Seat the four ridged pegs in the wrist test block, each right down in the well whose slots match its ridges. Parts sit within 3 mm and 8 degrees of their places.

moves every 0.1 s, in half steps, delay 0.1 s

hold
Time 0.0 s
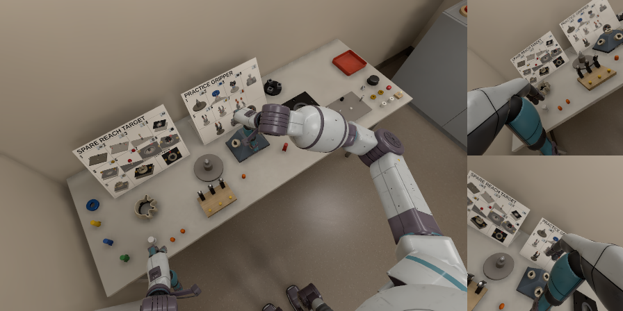C564 R505704372500600500446500584119t521486652i530630654m506630655e625698352 L439730254500600499555499416119t521514652i530370654m506370654e441738137

hold
Li501500500m501500500
Li503500500m502500500
Lm503500500
Li503499500
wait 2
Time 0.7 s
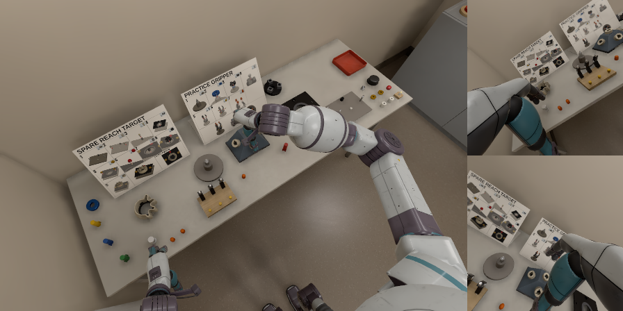C564 R505704372500600500446500584119t521486652i530630654m506630655e625698352 L439730254500600499555499416119t521514652i533370654m509370654e441738137

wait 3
Ri501500500m501500500
Ri503500500m502500500
Rm503500500
Ri503501500
hold
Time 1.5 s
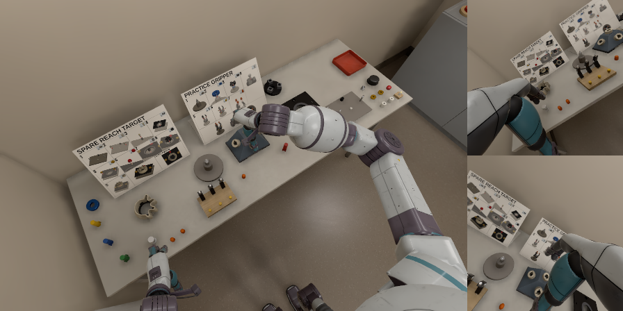C564 R505704372500600500446500584119t521486652i533629654m508630655e625698352 L439730254500600499555499416119t521514652i534370654m509370654e441738137

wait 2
R504500502i500497501
R526494516t500503501i500494501m500496500
R552488535t500507501i500491501m500493500
R582480552t500510501i500490500m500490500
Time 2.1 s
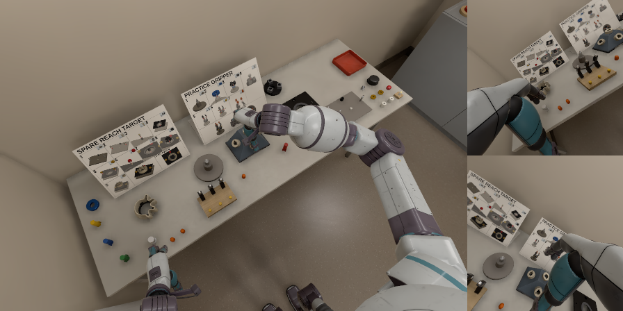C564 R506704373500600500446500584119t521487652i534627654m509630655e626698352 L439730254500600499555499416119t521514652i534370654m509370654e441738137

R601476563t500511501i500490500m500489500
R609472569t500510500i500490500m500489500e599474485
R609474569t500511500i500489500m500489500
R609478569t500511500i500489500m500489500
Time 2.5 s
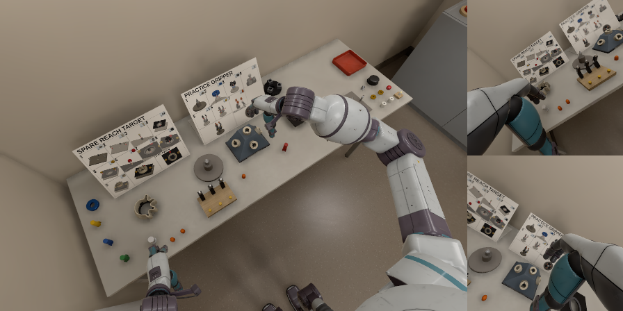C564 R528698387500600500446500584092t522501654i534612655m509615654e648693349 L439730254500600500555500416119t521514652i534370654m509370654e441738136

R607486568t500511500i500489500m500489500
R607498568t500511500i500489500m500489500
R602512566t500510500i500489500m500489500e580484468
R573534546t500509500i500494500m500489500
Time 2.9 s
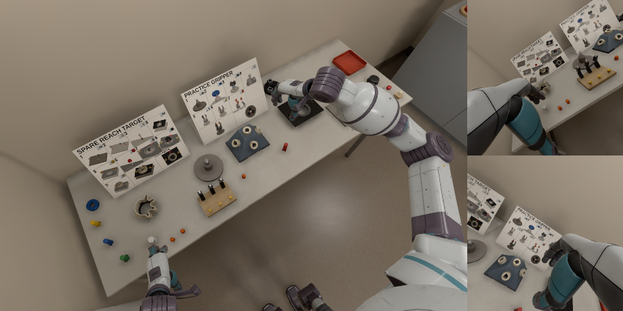C564 R550696401500600500446500584065t522514653i534598655m509601655e665690343 L439730254500600500555500416119t521514652i534370654m509370654e441738136

R540546527t500509500i500495500m500495500
R512538508t500502500i500496500m500495500
R501518503t500503500
Rt500499500i500499500m500499500
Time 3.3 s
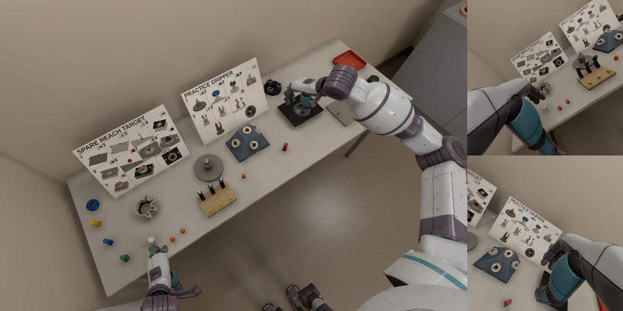C564 R558703406500600500446500584050t521523653i534592655m509593655e670691340 L439730254500600499555499416119t521514652i534370654m509370654e441738136

Rt500508499i500496499m500497499
Rt500501500i500500499m500499500
Rt500503500i500499500
Rt500499500i500502500
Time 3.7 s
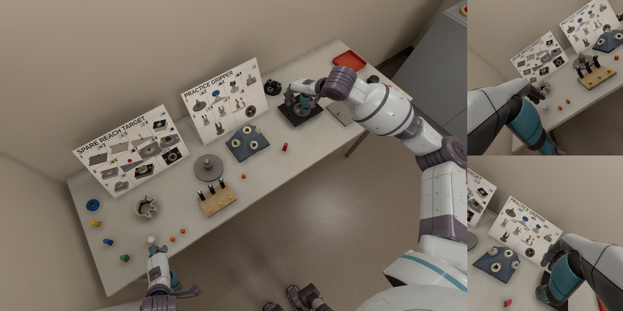C564 R558704406500600500447500585043t522526653i534589654m509590654e671691340 L439730254500600499555499416119t521514652i534370654m509370654e441738137

Ri500501501 B501499499
B502495497
B505489495
B508482492
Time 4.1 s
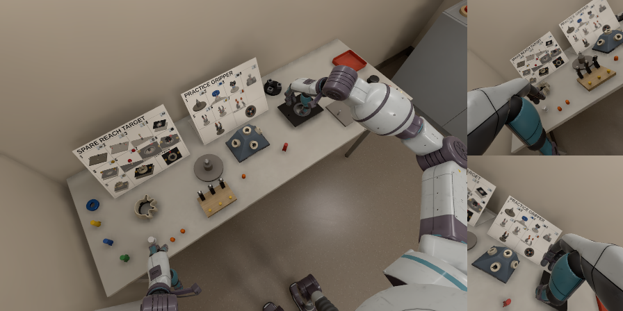C564 R559704407500600500447500585045t521525653i534591655m509591654e671691341 L440730255500600500554500416119t521514652i534370654m509370654e441738138

B511477488
B513472485
B514468484
B515465483
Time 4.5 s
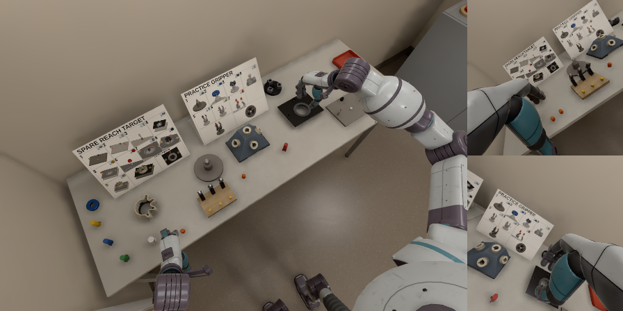C564 R575704418500600500450500587045t521525653i534591655m509591654e685691348 L449730272500600499551499414119t521514652i534370654m509370654e446738154

B516463481
B517461480
B518461480
B517462481
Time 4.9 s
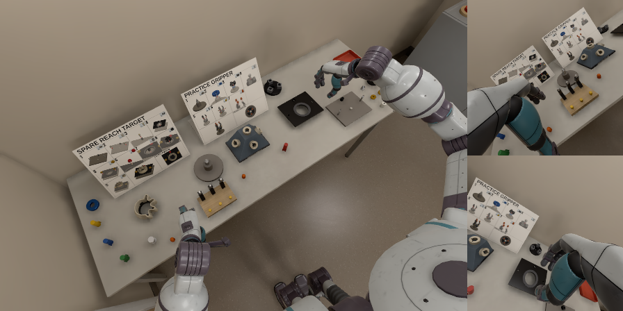C564 R594704430500600500455500589045t521525653i534591655m509591654e698691353 L462730290500600499547499412119t521514652i534370654m509370654e452738170

B516464481
B515466483
B513470485
B511475487
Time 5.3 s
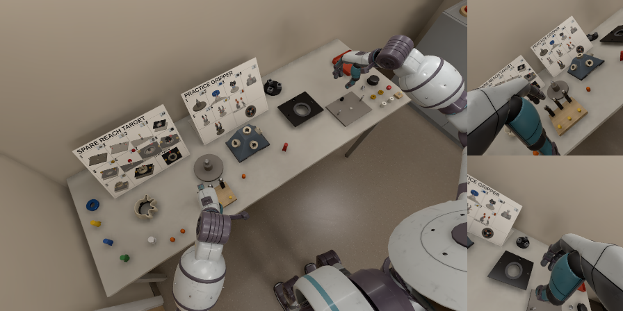C564 R617704444499600500460500591045t521525653i534591655m509591654e718691362 L477730311500600499542499409119t521514652i534370654m509370654e461738194

B509480490
B507486493
B504492496
hold
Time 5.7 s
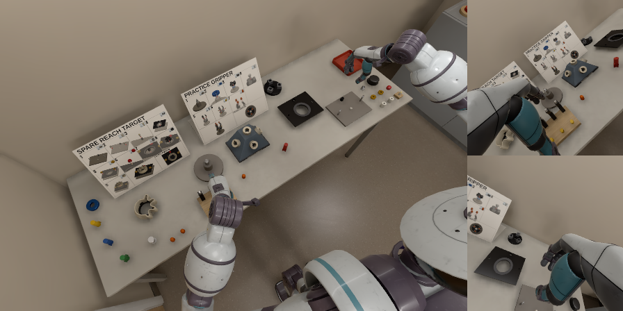C564 R626704449499600500462500592045t521525653i534591655m509591654e725691364 L483730319500600499540499408119t521514652i534370654m509370654e465738202

hold
hold
hold
hold
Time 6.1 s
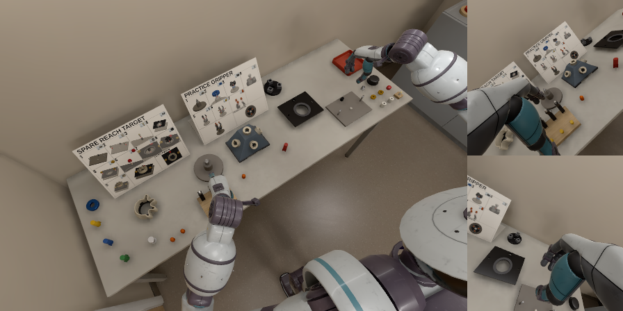C564 R626704448500600500462500592045t521525653i534591655m509591654e726691365 L483730319500600499540499408119t521514652i534370654m509370654e465738203

hold
hold
hold
L473504486500498500500t500499500i500502500m500501500
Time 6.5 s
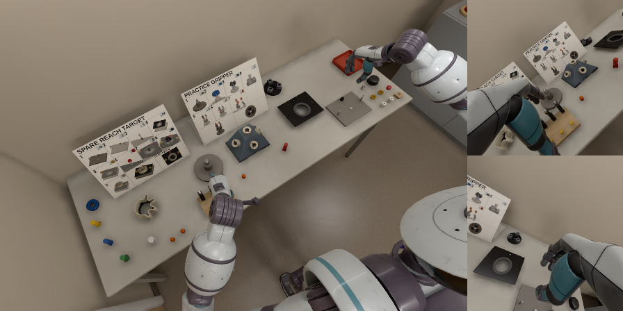C564 R626704449500600500462500592045t521525653i534591655m509591654e726691365 L483730319500600499539499408119t521514652i534370654m509370654e465738203

L444508473500494500500t500496501i500505501m500505500
L414510457500490500500t500492501i500508501m500508500
L400512448500488500500t500490501i500509501m500511500e537512438
L391514444500486500500t500489500i500510500m500511500e539516443
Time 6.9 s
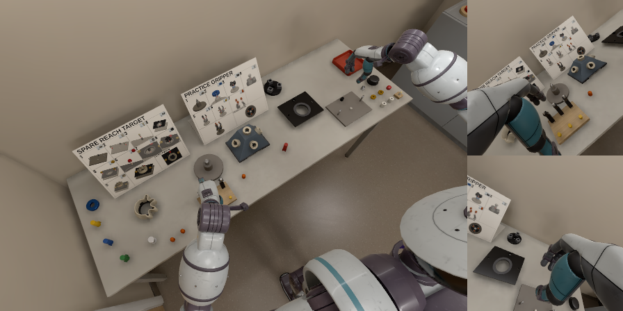C564 R626704449499600500462500592045t521525653i534591655m509591654e726691365 L468732312501600500544499410107t522506653i534378655m509378654e470739192

L389516444499484502500t500489500i500510500m500511500e537514451
L389514445499484502500t500489500i500511500m500511500e531510459
L390514446499484502500t500489500i500511500m500511500
L391514444499484502500t500489500i500511500m500511500
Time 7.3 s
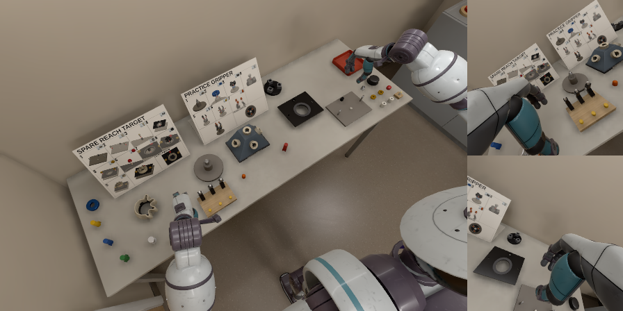C564 R626704449499600500462500592045t521525653i534591655m509591654e726691365 L449734302501600500552500415084t522494653i534390655m509390654e476741185

L389514444498484504500t500489500i500511500m500511500
L389514444499482502500t500489500i500511500m500511500
L390516446499482502500t500490500i500511500m500511500
L390514446499484502500t500492500i500505500m500505500
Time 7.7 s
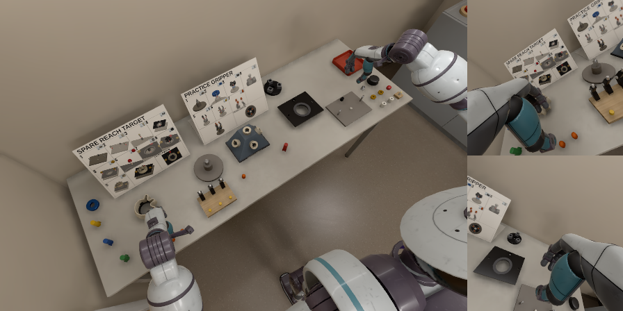C564 R626704449500600500462500592045t521525653i534591655m509591654e726691365 L424737289501600500563500422054t522480653i534406655m509405654e480742179

L390514446499484502500t500498500i500504500m500504500
L390514446499484502500t500498500
L390516446499484502500i500503500
L390520446498484504500t500491499i499506499m500505499
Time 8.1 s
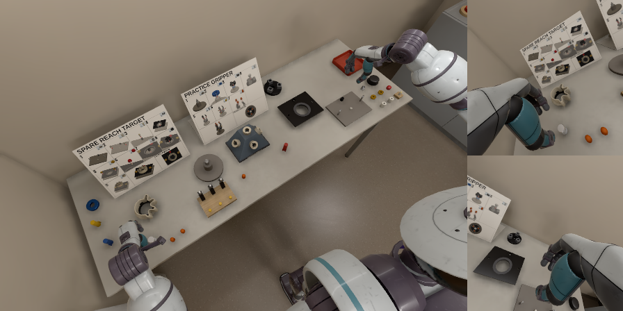C564 R626704449500600500462500592045t521525653i534591655m509591654e726691365 L402740278501600500571499430046t522476653i534410655m509409654e479740178

L392526447498484504500t500499500i500500499m501500500
L398540449499486502500i500498500m500499500
L407552454499486502500
L435558469499488502500m500499500
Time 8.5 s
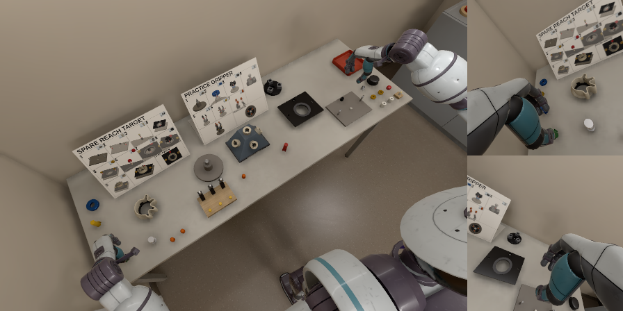C564 R626704449500600500462500592045t521525653i534591655m509591654e726691365 L383746268501600500577499436043t522474653i533410654m509410654e477738179

L466554487
L490538498498496504500
L499518502
hold
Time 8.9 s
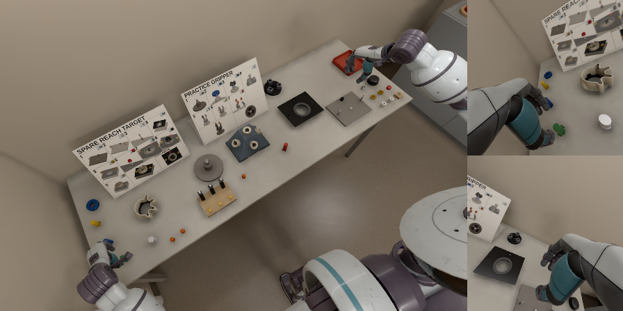C564 R626704449500600500462500592045t521525653i534591655m509591654e726691365 L377755265501600500580499440045t521475653i534409655m509409654e478740179

hold
hold
L501514503t500498500i500502500m500501500
L501530503t500495500i500505500m500505500
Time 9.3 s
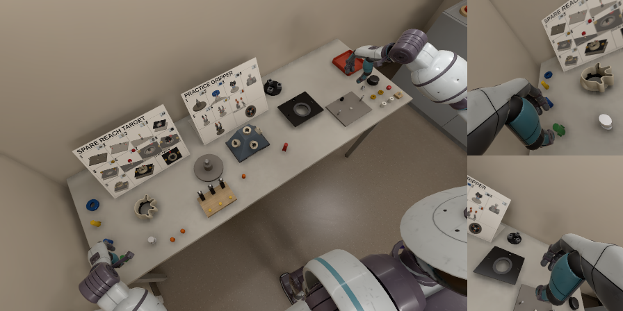C564 R626704449500600500462500592045t521525653i534591655m509591654e726691365 L377756265500600500580500440045t521474653i534409655m509409654e479741179

L504548502i500505500
L502554501t500496500i500504500m500504500
L501550503t500494499i500503499m500502499
L500538500502500501500t499500500i500501500m500501500
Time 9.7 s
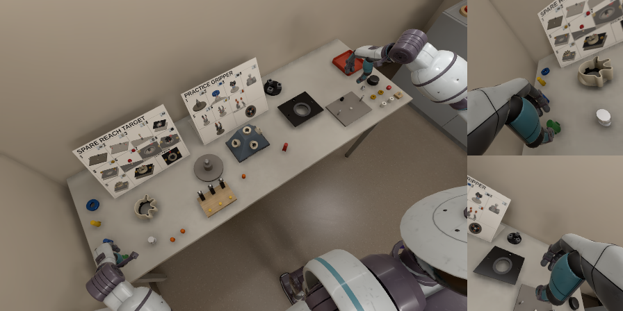C564 R626704449500600500462500592045t521525653i534591655m509591654e726691365 L377765266500600499580500440035t522470653i534415655m509414654e481743180

L500528500t500497500i500502500m500502500
L500524500t501491498i500505499m500505499
L500516500t500501500i500499500m500500501
Li500498500
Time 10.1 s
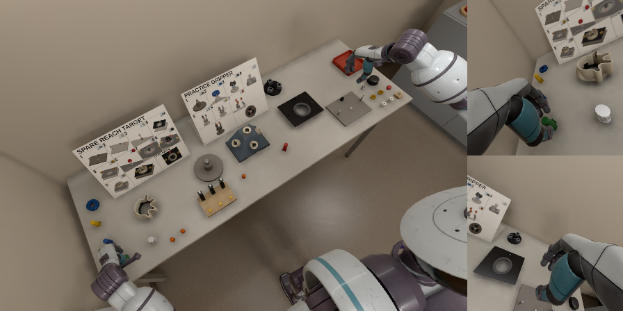C564 R626704449500600500462500592045t521525653i534591655m509591654e726691365 L377770266500600500580500440025t522463652i534418654m509418654e483745180

L502502501m500497501
hold
hold
hold
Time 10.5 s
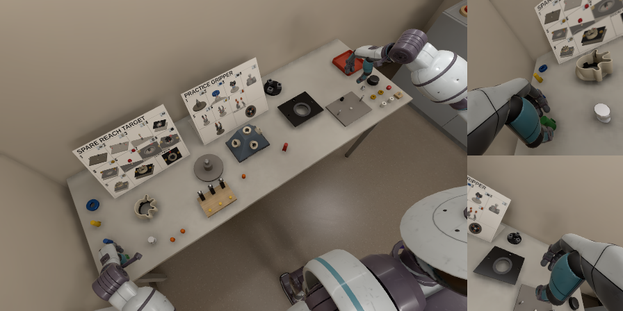C564 R626704449500600500462500592045t521525653i534591655m509591654e726691365 L377771266500600500580500440033t521469653i534415654m509415655e484746180

Lt500497500i500502500m500504500
Lt500495500i500504500m500505500
Lm500505500
Lt500496500i500504500m500505500
Lt500497500i500504500m500505500
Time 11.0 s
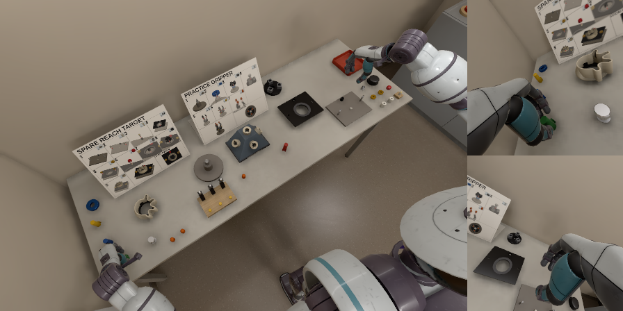C564 R626704449500600500462500592045t521525653i534591655m509591654e726691365 L377771266500600500580500440025t521464653i534419654m509420655e484746180

Lt500497500i500504500m500505500
Lt500497500i500504500m500505500
Lt500497500i500504500m500505500
Lt500497500i500504500m500506499
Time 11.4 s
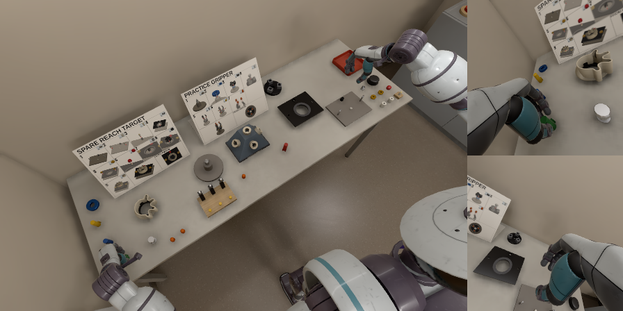C564 R626704449500600500462500592045t521525653i534591655m509591654e726691365 L377771266500600500580500440016t522461653i534424654m509426655e484746180

Lt500501500i500504500m500500499
Li500504500
Li500504500
Li500504500
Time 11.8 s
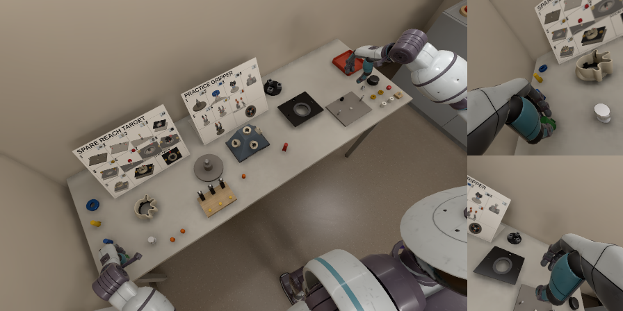C564 R626704449500600500462500592045t521525653i534591655m509591654e726691365 L377771266500600500580500440014t522462653i534429654m509426654e484746180

Li500505500
Li500505500
Lt500493498i499502499m500502499
Lt501488497i499503498m499504498
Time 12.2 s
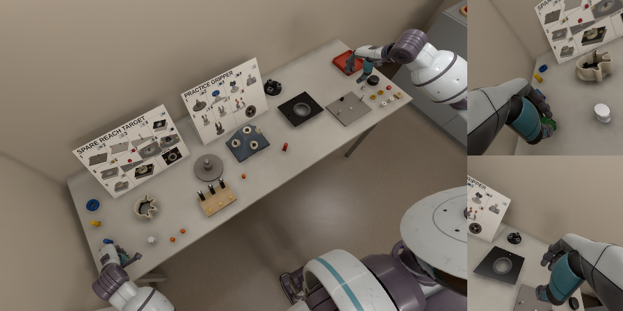C564 R626704449500600500462500592045t521525653i534591655m509591654e726691365 L377771266500600500580500440012t521462653i534433655m509426654e484746180

hold
Lt501489497i499505498m499505498
Lt501488497i499506498m500507498
Lt501487496m500507497
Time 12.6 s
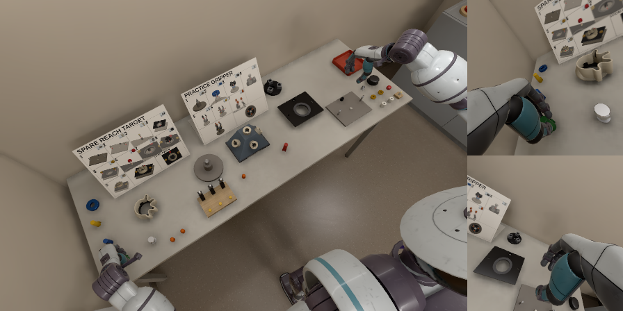C564 R626704449500600500462500592045t521525653i534591655m509591654e726691365 L377771266500600500580500440009t522459652i534432654m508426654e484746180

Li498507497m500508497
Lt501486497
L500496500
L500470500
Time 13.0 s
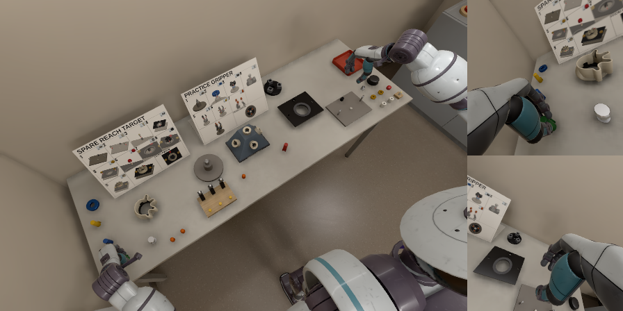C564 R626704449500600500462500592045t521525653i534591655m509591654e726691365 L377771266500600500580500440008t522459653i533433654m509427654e484746180

L500438500
L507402508498502504500t501485495m500509497
L518386519495504506500t501486495i499506498m500508497
L538386537493506510500t501485495i499507498m499509496
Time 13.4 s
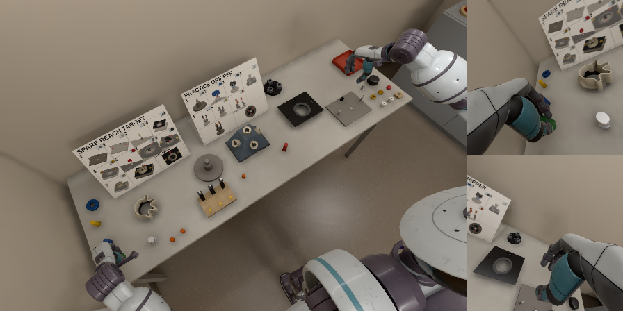C564 R626704449500600500462500592045t521525653i534591655m509591654e726691365 L378757267498600500580501440008t522458653i533433654m509427654e481743179

L554400555493506510500t501483494i499508497m499510495
L571420571493506510500t501481494i498509497m499511495
L580436580491508509500t501480493i498509496m500512495
L588452586491508509500
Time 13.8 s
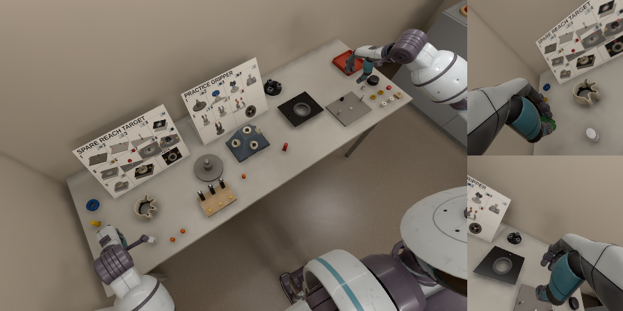C564 R626704449500600500462500592045t521525653i534591655m509591654e726691365 L389738278490599495577505436007t522458653i534434654m509427654e475737180

L589460589493508510500
L590466591493508510500
L592470592493508510500
L592472592491508509500
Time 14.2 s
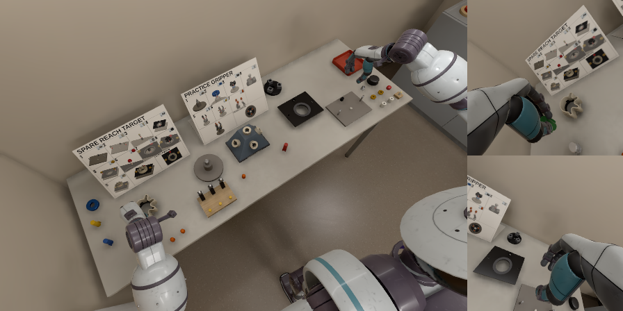C564 R626704449500600500462500592045t521525653i534591655m509591654e726691365 L407730296482598490573507432007t522458653i534434654m509427654e468731184

L592476592491508509500
L589478589493508510500
L585482584494508508500e447446568
L576486576494506508500e446432566
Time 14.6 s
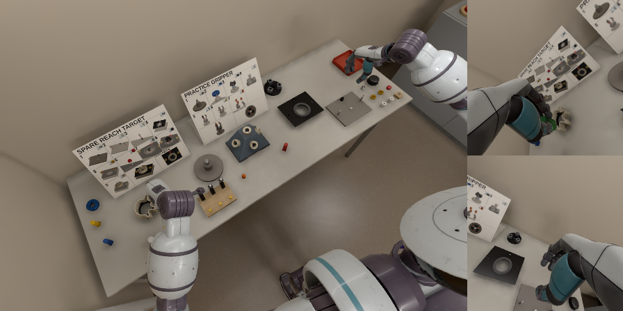C564 R626704449500600500462500592045t521525653i534591655m509591654e726691365 L427725316473595484569508428007t522458653i534434654m509427654e454719198

L565490565495506506500e461454568
L560494558496506505500
L562496561496506505500
L569492571494506508500
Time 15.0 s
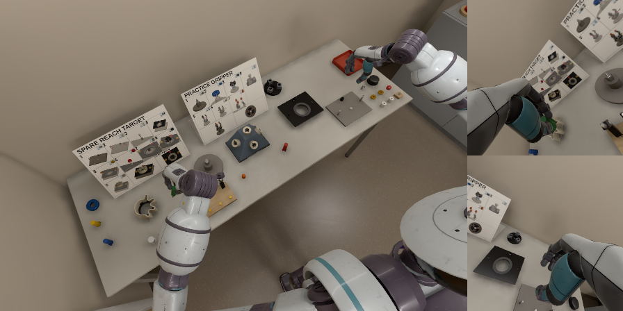C564 R626704449500600500462500592045t521525653i534591655m509591654e726691365 L438724326468593482566508426007t522458653i534434654m509427654e449713209

L578494579491508509500
L588496586491508509500i498507497m499513494
L590498587491508511500
L578498575491506509500e519512618
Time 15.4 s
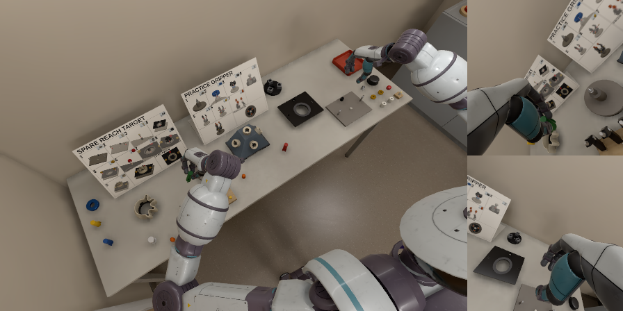C564 R626704449500600500462500592045t521525653i534591655m509591654e726691365 L456723344460589478562508422007t522458653i534434654m510427654e452724241

L560500558492506507500e492462582
L547500546495504506500e469418559
L545500542496504505500e465400554
L546500545497504503500e474402558
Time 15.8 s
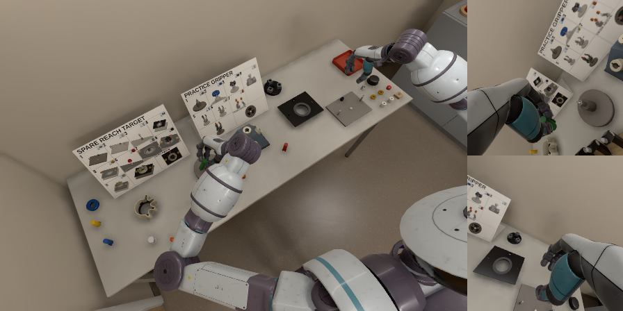C564 R626704449500600500462500592045t521525653i534591655m509591654e726691365 L466723354454585475559508420007t522458653i534434654m510427654e450717254

L547502547495504502500e483408562
L548502548494504504500e493414569
L550502549494504504500e501418575
L560504556493504506500e513418589
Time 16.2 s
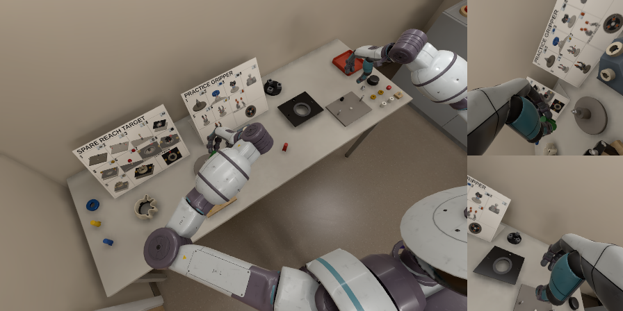C564 R626704449500600500462500592045t521525653i534591655m509591654e726691365 L475723363451582472557506418007t522458653i534434654m510427654e447698267

L567504565493506506500e526420602
L579508577492506507500e542422616
L587514583490506508500e560434626
L594520588489506510500e576448629
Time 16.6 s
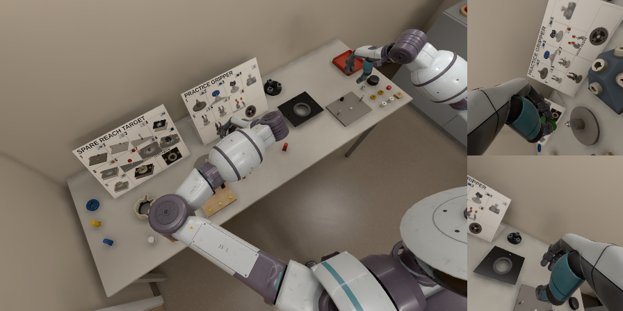C564 R626704449500600500462500592045t521525653i534591655m509591654e726691365 L489725377445578469554504416007t522458653i534434654m510427654e452682287

L593526590490506508500e585464622
L591532589490506508500e595474615
L590538587490506508500e600494604
L591540585490508508500e606512596
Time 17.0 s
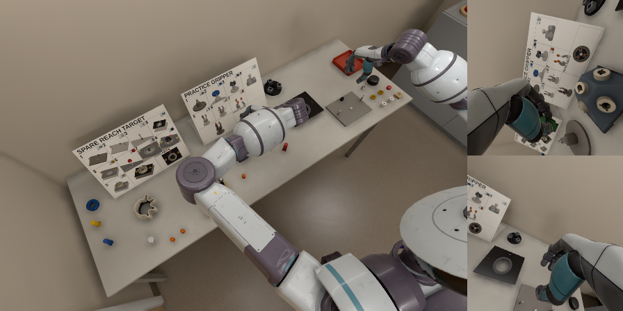C564 R626704449500600500462500592045t521525653i534591655m509591654e726691365 L507730395439571464551501414007t522458653i534434654m510427654e469674313

L591546585490508508500e608522586
L589552584491506509500t500480493i498506498m498514493e614528578
L589552584491506509500e621530572
L587554583492506507500e627532564
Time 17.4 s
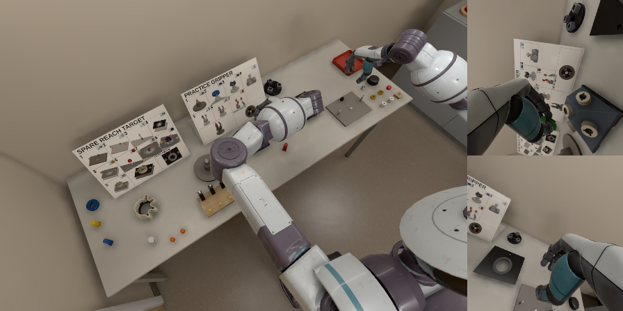C564 R626704449500600500462500592045t521525653i534591655m509591654e726691365 L527740415433562460548496413007t522458653i533433654m508427654e498678335

L586560582490506507500e631536555
L573564577492506507500e627542544
L556572565493506506500e611568526
L529568542496506505500e571582503
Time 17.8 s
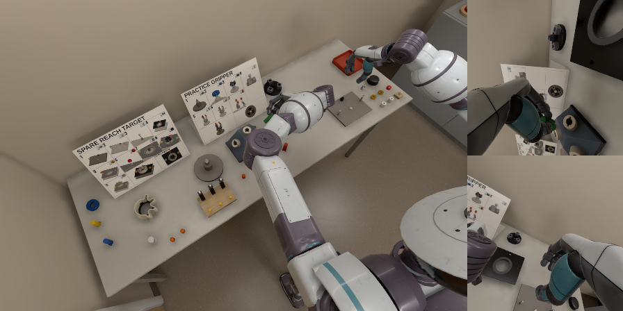C564 R626704449500600500462500592045t521525653i534591655m509591654e726691365 L540751429429556458547493412007t522458653i533433654m508427654e519684344

L496554514497506503500e522572490
L480536495e490550484
L481518494e483524490
Lt499486496i499504499m500511495
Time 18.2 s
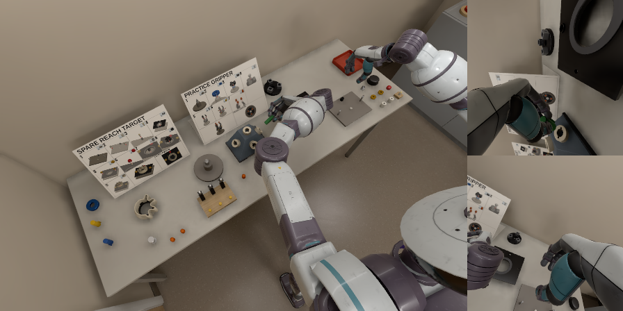C564 R626704449500600500462500592045t521525653i534591655m509591654e726691365 L540760432427554458545491411007t522458653i533433654m508427654e528697343

L501504498t499487496m500510495
hold
L500500500499500502500
L498500499
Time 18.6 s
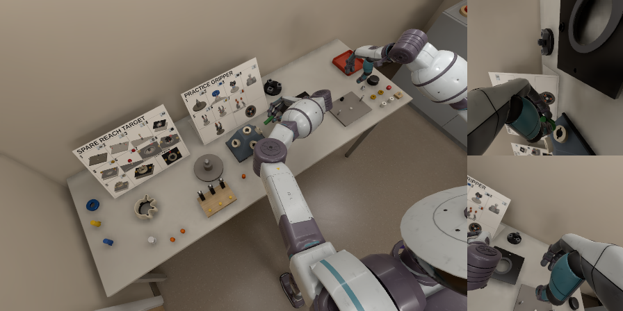C564 R626704449500600500462500592045t521525653i534591655m509591654e726691365 L540760432427554458544492411008t521458653i533433654m509427654e526698343

hold
hold
hold
L493508490503496499500
L484516482503494499500
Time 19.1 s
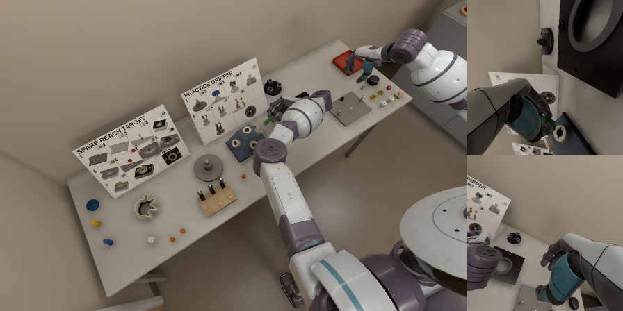C564 R626704449500600500462500592045t521525653i534591655m509591654e726691365 L540760432427553458545492411008t521458653i533433654m509427654e526698343

L477520479503494499500
L477516483
L482512487500498500500
L486510492
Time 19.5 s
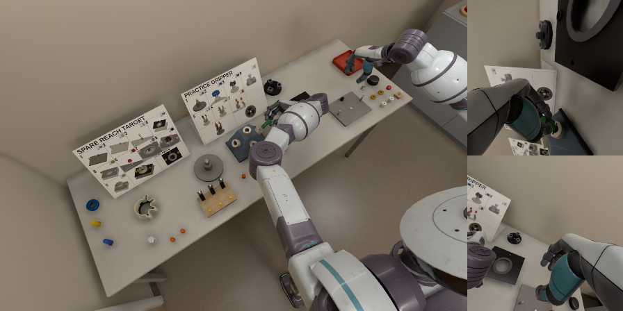C564 R626704449500600500462500592045t521525653i534591655m509591654e726691365 L536764428428555457547493412008t521458653i533433654m509427654e522700341

L487508494
L486508496498500499500
L491506496494506495500
L495504496488510492500
